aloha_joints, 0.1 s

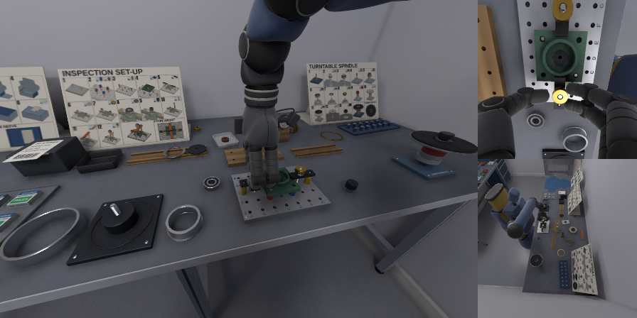R joints 139 32 -95 136 -73 44 12, 441 -63 61, 0 0 -100, -99 -12 0, 25, tips 0 -25 159, 15 23 160, -15 23 160. Torso joints 284. Base. Head -3 34. Camera 142 -8 318, 83 -4 -56, -5 -100 0
[2.425, 0.563, -1.653, 2.374, -1.268, 0.762, 0.207, 0.17, 0.000, -0.025, 0.159, 0.015, 0.023, 0.160, -0.015, 0.023, 0.160, 0.284, 0.000, 0.000, 0.000, -0.053, 0.594]

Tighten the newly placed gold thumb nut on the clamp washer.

[2.428, 0.562, -1.649, 2.377, -1.266, 0.760, -0.204, 0.16, 0.000, -0.025, 0.159, 0.015, 0.023, 0.160, -0.015, 0.023, 0.160, 0.283, 0.000, 0.000, 0.000, -0.053, 0.594]
